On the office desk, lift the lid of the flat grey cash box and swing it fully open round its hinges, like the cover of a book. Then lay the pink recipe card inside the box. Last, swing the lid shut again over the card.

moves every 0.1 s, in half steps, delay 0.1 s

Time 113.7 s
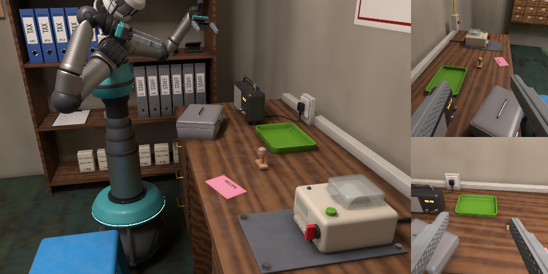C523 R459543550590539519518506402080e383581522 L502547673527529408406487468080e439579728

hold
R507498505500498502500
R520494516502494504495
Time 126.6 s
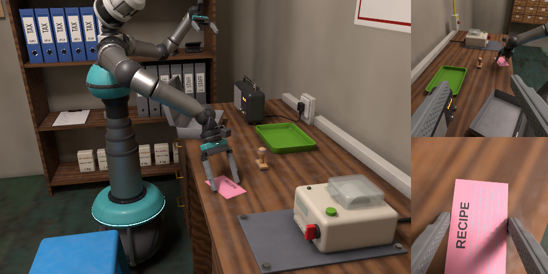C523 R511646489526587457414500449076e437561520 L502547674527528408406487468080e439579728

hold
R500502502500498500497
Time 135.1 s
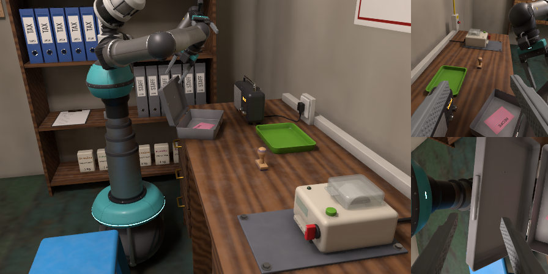C523 R462588616447580528580558484054e461542540 L502547673527529408406487468080e439579728

hold
hold
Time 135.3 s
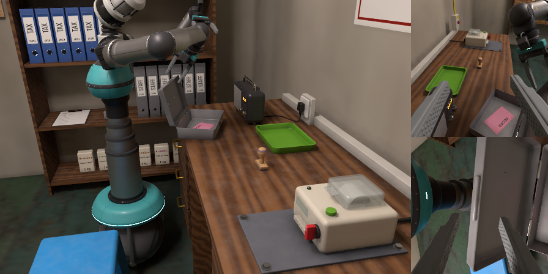C523 R463588616448580528580558484051e461542540 L502547673527529408406487468080e439579728

R492510503
R483522506
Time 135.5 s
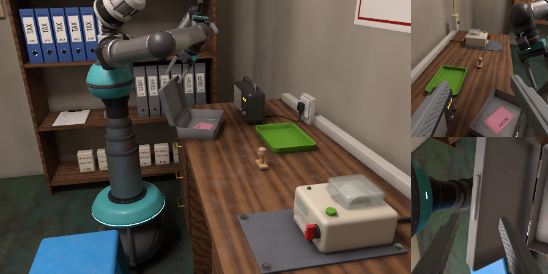C523 R462588616448580528580558484051e461542540 L502547673527529408406487468080e439579728

R475536509500502500500
R471542511500502498497
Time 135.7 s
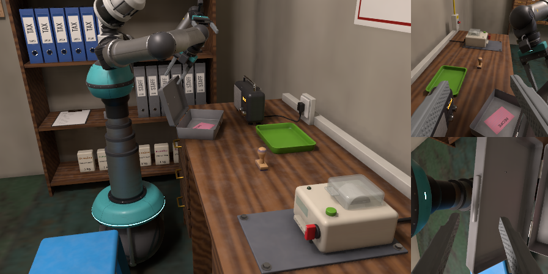C523 R460591617448580528580558484051e461544539 L502547673527529408406487468080e439579728

R473540511
R481534508500500500497
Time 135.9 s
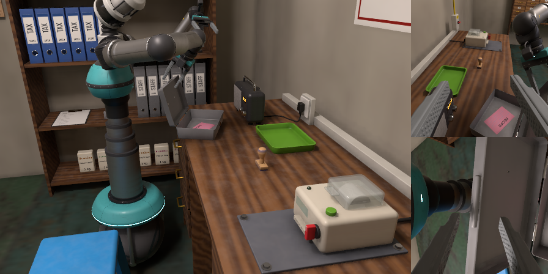C523 R458595618448581528580557483049e461545539 L502547673527529408406487468080e439579728

R488526503500500500496
R496516502502500500497
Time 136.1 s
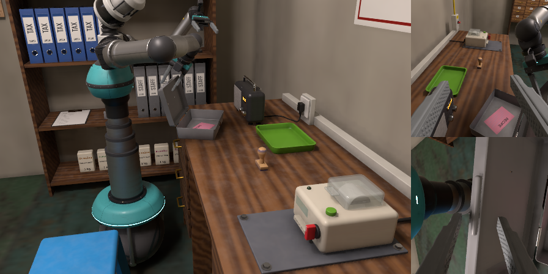C523 R455598619448581528580557483046e462546539 L502547673527529408406487468080e439579728

R504504500502502500497
R514496496504504502497
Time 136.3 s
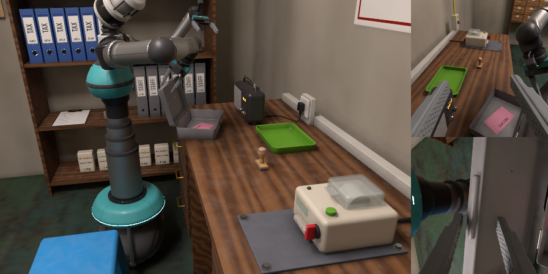C523 R455600619448581529580557483043e462547539 L502547673527529408406487468080e439579728

R528486495508506501497
R541480491512508503497
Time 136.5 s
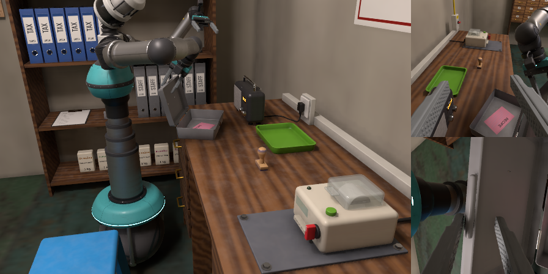C523 R456600618448580531579558483039e461548537 L502547673527528408406487468080e439579728

R561480487517510504497
R575486486519512506497
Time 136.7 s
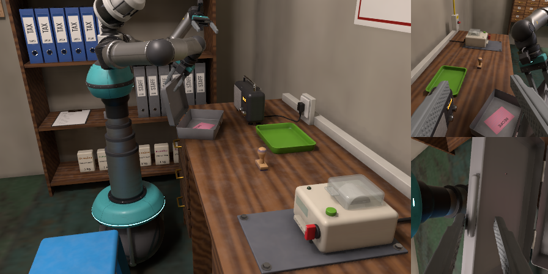C523 R460598618449578535579559483038e460548537 L502547673527528408406487468080e439579728

R587496482519516506497
R593506482519516506500e507512505
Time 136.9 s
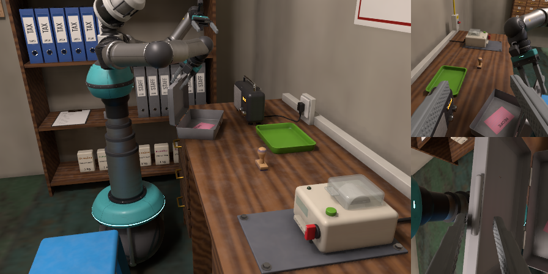C523 R470596616449573545576563484034e459551536 L502547673527529408406487468080e439579728

R593514482521516506500
R591522482521516504505
